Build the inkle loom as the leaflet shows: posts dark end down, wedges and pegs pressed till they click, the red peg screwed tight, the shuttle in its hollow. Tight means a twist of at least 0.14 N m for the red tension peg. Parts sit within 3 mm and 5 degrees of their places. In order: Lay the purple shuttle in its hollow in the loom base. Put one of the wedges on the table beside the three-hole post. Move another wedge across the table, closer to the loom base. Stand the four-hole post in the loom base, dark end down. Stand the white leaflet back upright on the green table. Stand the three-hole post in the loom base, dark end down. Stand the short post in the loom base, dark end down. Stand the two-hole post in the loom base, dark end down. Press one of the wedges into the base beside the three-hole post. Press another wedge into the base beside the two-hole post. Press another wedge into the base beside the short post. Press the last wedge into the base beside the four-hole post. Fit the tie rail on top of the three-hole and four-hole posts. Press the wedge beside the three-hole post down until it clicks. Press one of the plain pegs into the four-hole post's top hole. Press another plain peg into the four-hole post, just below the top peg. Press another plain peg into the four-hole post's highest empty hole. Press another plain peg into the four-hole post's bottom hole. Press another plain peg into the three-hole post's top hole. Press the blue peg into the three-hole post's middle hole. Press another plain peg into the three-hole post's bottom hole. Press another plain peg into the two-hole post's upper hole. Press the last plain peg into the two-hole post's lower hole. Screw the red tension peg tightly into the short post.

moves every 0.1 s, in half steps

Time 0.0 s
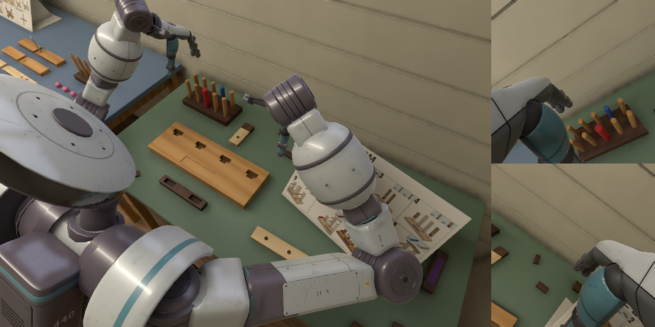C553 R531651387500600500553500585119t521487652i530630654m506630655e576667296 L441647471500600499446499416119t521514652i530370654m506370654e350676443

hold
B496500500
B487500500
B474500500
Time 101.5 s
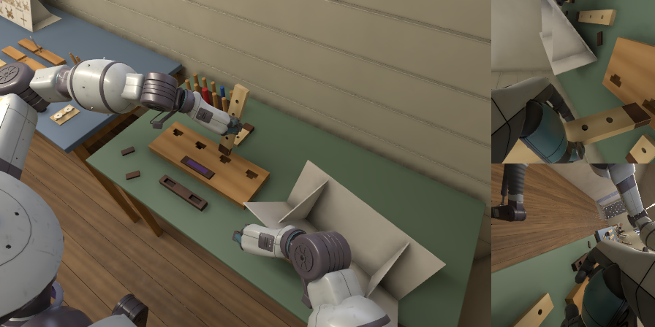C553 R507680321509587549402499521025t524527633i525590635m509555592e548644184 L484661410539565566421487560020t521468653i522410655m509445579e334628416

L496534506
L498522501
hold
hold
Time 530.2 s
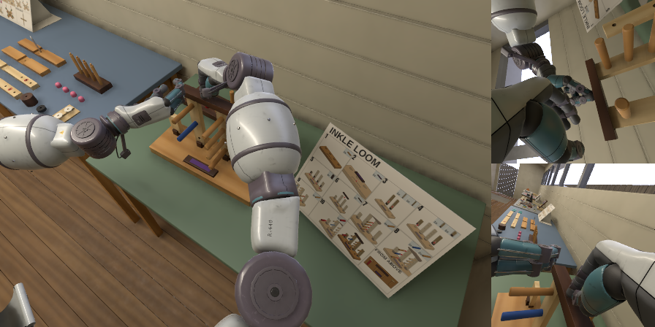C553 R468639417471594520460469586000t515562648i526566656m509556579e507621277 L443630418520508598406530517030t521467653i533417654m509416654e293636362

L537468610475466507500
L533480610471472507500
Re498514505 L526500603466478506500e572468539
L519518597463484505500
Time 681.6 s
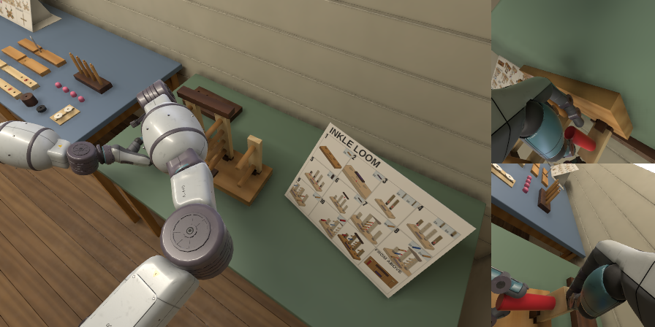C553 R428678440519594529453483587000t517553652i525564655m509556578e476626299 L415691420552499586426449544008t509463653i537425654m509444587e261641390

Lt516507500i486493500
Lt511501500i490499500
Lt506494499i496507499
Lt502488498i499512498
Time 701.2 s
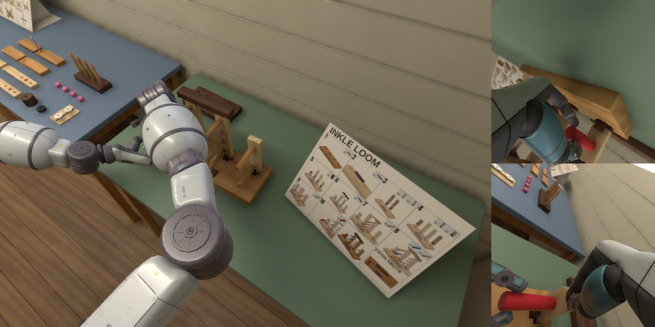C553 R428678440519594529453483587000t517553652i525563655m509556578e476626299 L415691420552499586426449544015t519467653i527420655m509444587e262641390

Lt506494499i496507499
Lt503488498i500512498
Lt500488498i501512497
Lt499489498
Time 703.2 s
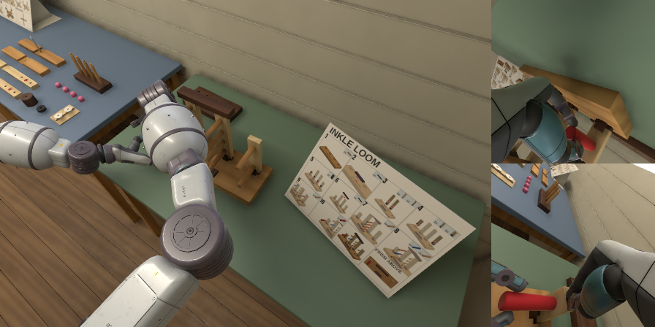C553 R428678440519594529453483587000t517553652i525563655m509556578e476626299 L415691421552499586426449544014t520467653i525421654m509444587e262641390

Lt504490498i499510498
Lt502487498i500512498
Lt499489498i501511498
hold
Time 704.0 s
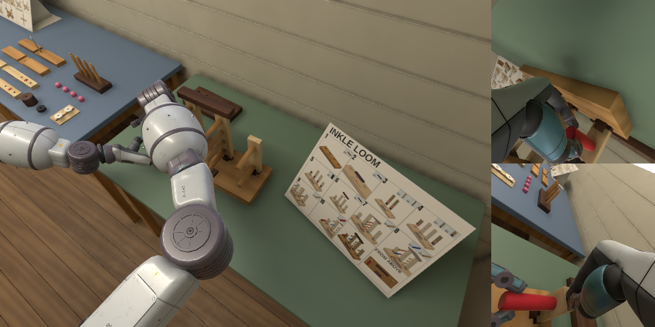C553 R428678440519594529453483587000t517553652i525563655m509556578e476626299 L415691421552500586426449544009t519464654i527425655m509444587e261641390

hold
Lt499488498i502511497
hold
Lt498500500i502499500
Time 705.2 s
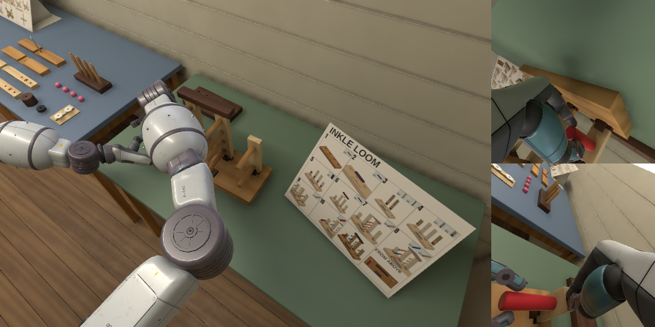C553 R428678440519594529453483587000t517553652i525563655m509556578e476626299 L415691421552499586426449544015t521468653i525421654m509444587e262641390

Lt502487498i501512498
Lt499488498i501512498
hold
hold
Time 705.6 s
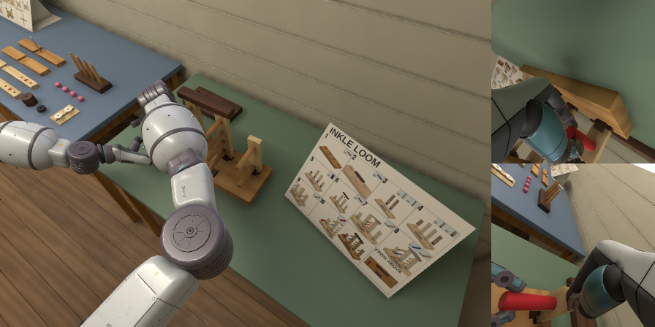C553 R428678440519594529453483587000t517553652i525563655m509556578e476626299 L415691421552500586426449544010t521465654i524425655m509444587e261641390

Li502510497
Lt499489497
hold
hold
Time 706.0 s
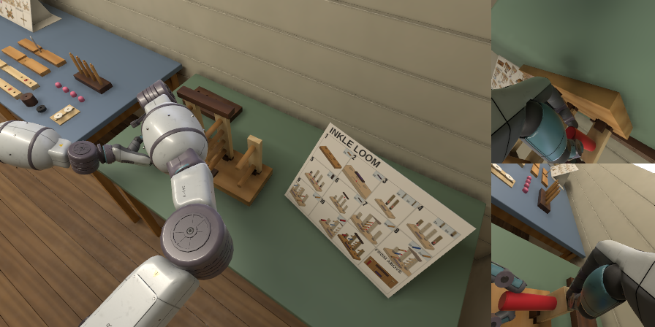C553 R428678440519594529453483587000t517553652i525563655m509556578e476626299 L415691421552500586426449544010t520465653i525425655m509444587e261641390

Li502510497
Lt499489498
Lt500499500i501500500
Lt500502500i501497500
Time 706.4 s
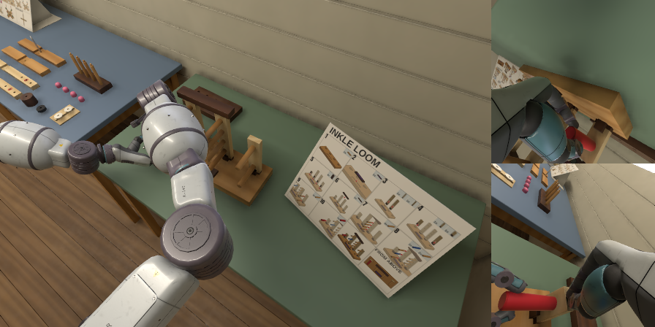C553 R428678440519594529453483587000t517553652i525563655m509556578e476626299 L415691421552500586426449544010t519465654i527425655m509444587e261641390

Lt500503499i501495499
Li500496499
Lt501502500i499497500
Lt502501500i498498500
Lt503501500i498499500
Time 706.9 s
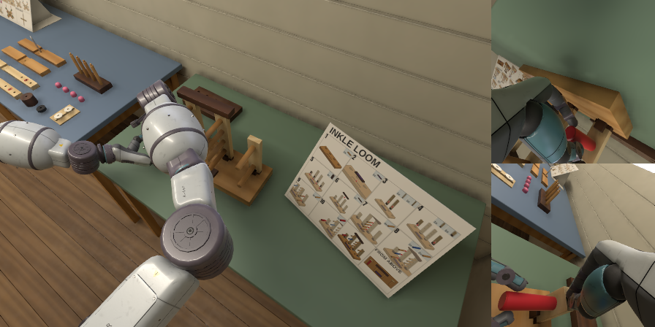C553 R428678440519594529453483587000t517553652i525563655m509556578e476626299 L415691421552499586426449544016t520468653i526420654m509444587e262641390

Lt502498500i498502500
Lt501494499i499507499
Lt501489499i500512498
Lt501487498i501512497
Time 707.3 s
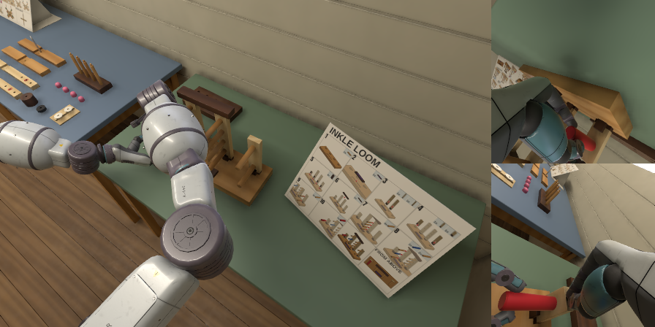C553 R428678440519594529453483587000t517553652i525563655m509556578e476626299 L415691421552500586426449544010t522464653i524424654m509444587e262641390

Lt499489498
Li502510498
hold
hold
hold
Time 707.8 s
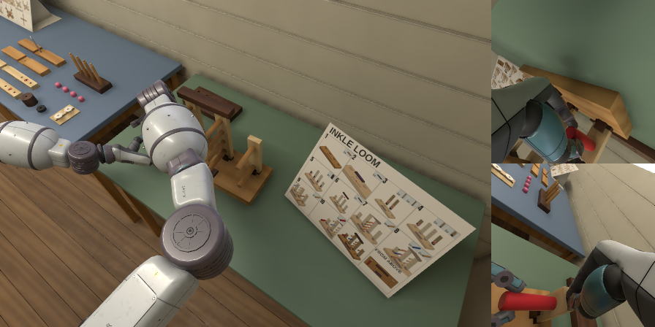C553 R428678440519594529453483587000t517553652i525563655m509556578e476626299 L415691421552500586426449544010t521464653i525425655m509444587e261641390

Lt499489498
hold
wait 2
Lt501493498i501507498
Lt500499499i501500499
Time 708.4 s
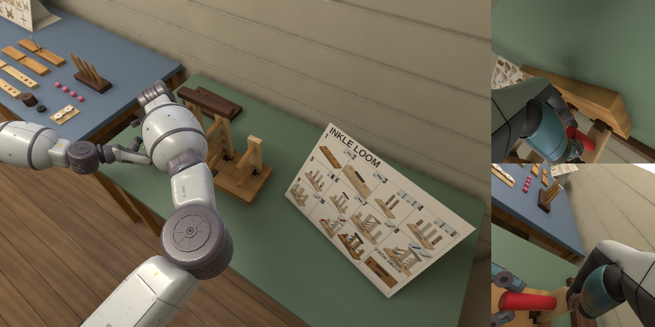C553 R428678440519594529453483587000t517553652i525563655m509556578e476626299 L415691421552500586426449544010t521464653i525425655m509444587e261641390

Lt500504500i501496500
hold
Lt500503500i500497500
Li499498500
Lt501501500
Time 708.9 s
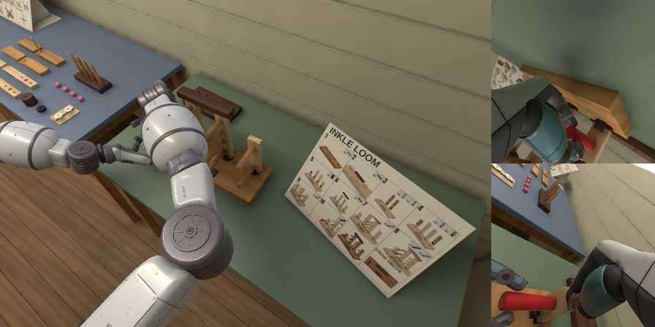C553 R428678440519594529453483587000t517553652i525563655m509556578e476626299 L415691421552499586426449544016t521468653i525420655m509444587e262641390

Lt500499500i500501500
Li499499500m500501503
Lt500498500i498498500m500501506
Li498497500
Lt500496500i499503500
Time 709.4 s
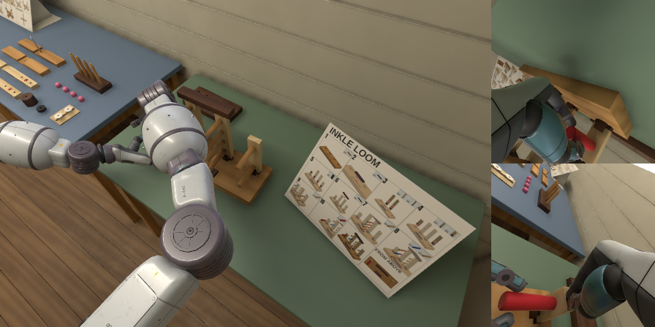C553 R428678440519594529453483587000t517553652i525563655m509556578e476626299 L415691421552499586426449544015t521467653i523418655m509445592e262641390

Lt500494500m500500501
hold
Lt500500499i500505500
Lt500498499i500501500
Lt500494499i500504499m500500499
Lt501489498i501506498m500501496
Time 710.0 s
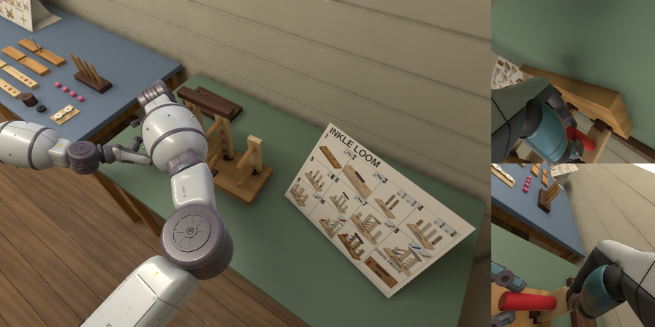C553 R428678440519594529453483587000t517553652i525563655m509556578e476626299 L415691421552500586426449544011t521465653i523423655m509445593e261641390

Lt501489498i501507498
Lm500500496
Li501507498m500500496
Lm500500496
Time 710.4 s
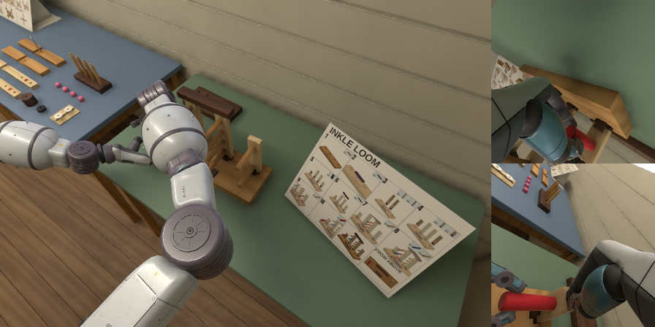C553 R428678440519594529453483587000t517553652i525563655m509556578e476626299 L415691421552499586426449544009t521463653i524423655m509446588e261641390

Lm500500496
hold
Lm500500496
hold
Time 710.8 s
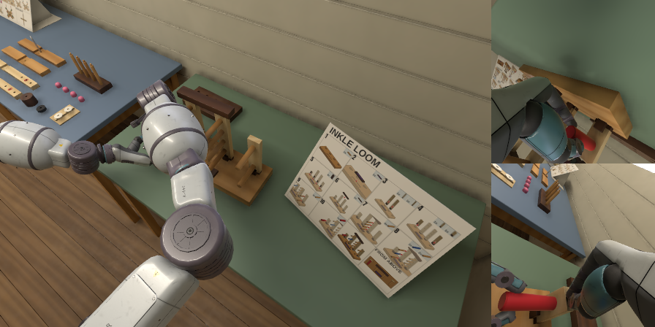C553 R428678440519594529453483587000t517553652i525563655m509556578e476626299 L415691421552499586426449544009t521464653i524423655m509445583e261641390

Lm500500496
hold
hold
Lm500499498
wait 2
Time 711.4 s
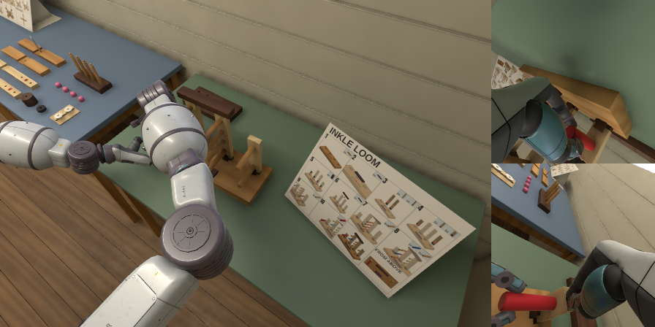C553 R428678440519594529453483587000t517553652i525563655m509556578e476626299 L415691421552499586426449544009t521464653i524423655m509445579e261641390

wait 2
Lt501495499i501505499m500500501
Lt500504500i500496500m500500503
Lt500505500i500495500m500500504
hold
Lm500500503
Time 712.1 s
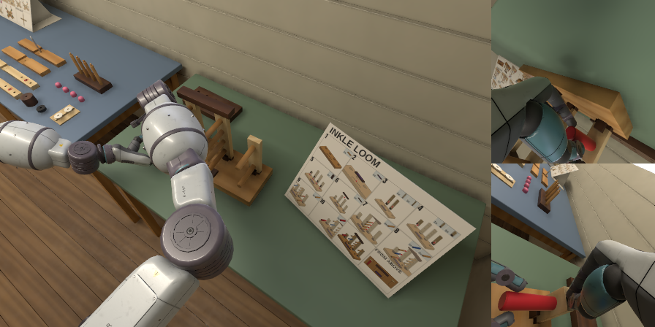C553 R428678440519594529453483587000t517553652i525563655m509556578e476626299 L415691421552500586426449544016t521468654i524419655m509445582e262641390

hold
Lt500499500i500501500m500500502
Lt500496499i500505499m500500502
Lt501490499i501510499
Lt501487498i501513498
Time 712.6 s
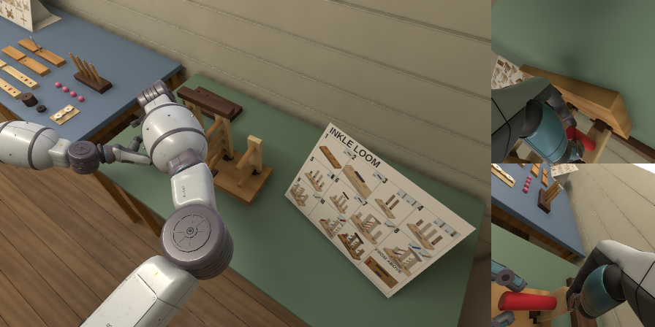C553 R428678440519594529453483587000t517553652i525563655m509556578e476626299 L415691421552499586426449544011t521465653i524423654m509445585e262641390

Lt499488498i502511498m500500501
Lt498489498
Lt497489498i504510497
Lt496488498i505510497m500500501
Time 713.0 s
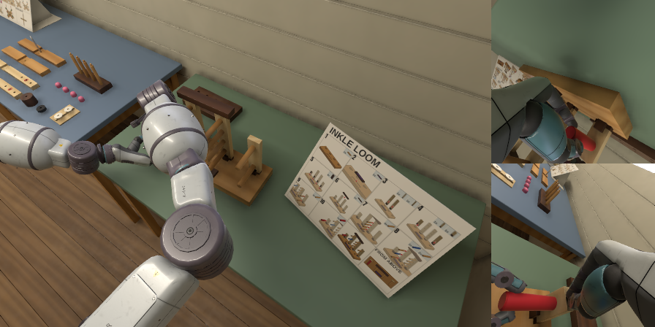C553 R428678440519594529453483587000t517553652i525563655m509556578e476626299 L415691421552500586426449544009t520464654i525424655m509445586e261641390

Lt495487498i505511497
Lt496486498i505512497
Lt497485498i504512497
Lt498484498i503512497
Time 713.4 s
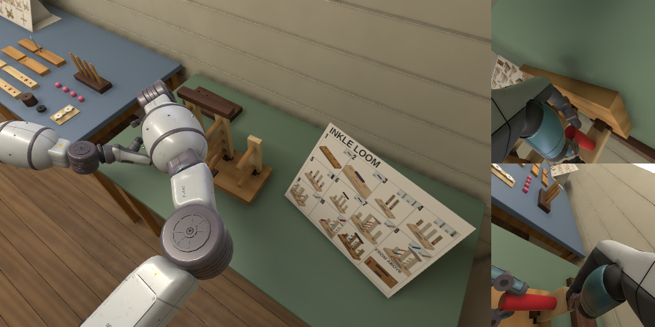C553 R428678440519594529453483587000t517553652i525563655m509556578e476626299 L415691421552499586426449544006t512462654i532427655m509445586e261641390

Li501511497
Lt496496500i503501501
Lt495499500i505498501
Lt496500499i505497500
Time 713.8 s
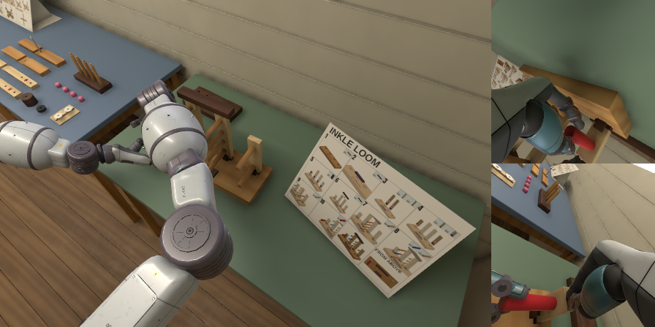C553 R428678440519594529453483587000t517553652i525563655m509556578e476626299 L415691421552499586426449544000t505458654i538431655m509445586e261641390

Lt500503500i501494500
Lt508507500i494492500
Lt514509500i486491500
Lt516508500i485493500
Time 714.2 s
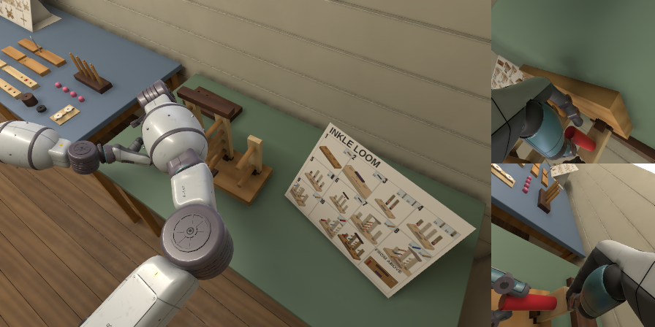C553 R428678440519594529453483587000t517553652i525563655m509556578e476626299 L415691421552499586426449544007t507462654i537424655m509445586e262641390

Lt511502499i489499499
Lt506494499i496506499
Lt503488498i500511498
Lt500488498i502512498
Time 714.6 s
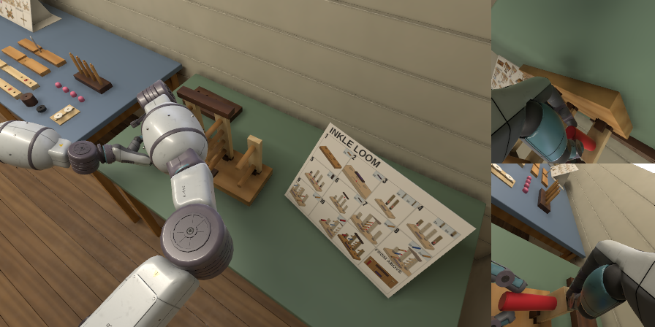C553 R428678440519594529453483587000t517553652i525563655m509556578e476626299 L415691421552499586426449544010t521464653i524423654m509445586e261641390

Lt499489498
Lt498489498i503510498
Lt497488498i504510497
Lt496487498i505511497
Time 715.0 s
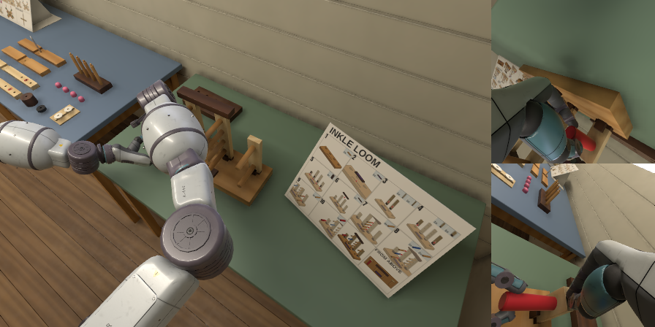C553 R428678440519594529453483587000t517553652i525563655m509556578e476626299 L415691421552500586426449544009t518464654i527425655m509445586e261641390

Lt496486498i505511497
Lt496485498i504512497
Lt498485498i503512497
Lt499485498i502512497
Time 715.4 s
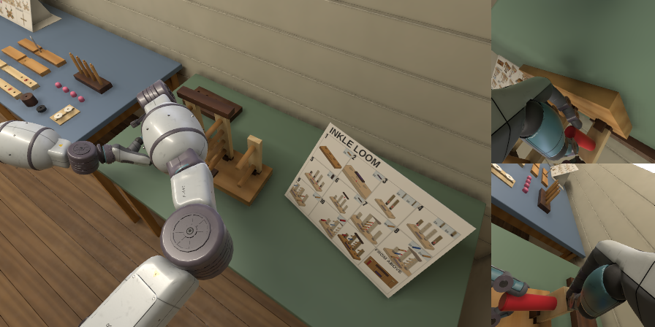C553 R428678440519594529453483587000t517553652i525563655m509556578e476626299 L415691421552500586426449544004t511461654i534429654m509445586e261641390

Lt495494499i504502500
Lt493496499i504499500
Lt493498499i505497500
L505506507t497501499i502495500
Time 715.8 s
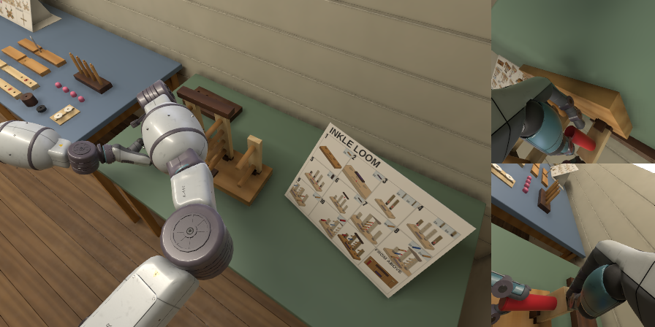C553 R428678440519594529453483587000t517553652i525563655m509556578e476626299 L415691421552499586426449544001t504458654i540430654m509445586e261641390

Lt505506500i497492501
Lt512509500i489491500
Lt516509500i485492500
Lt513504500i487497500
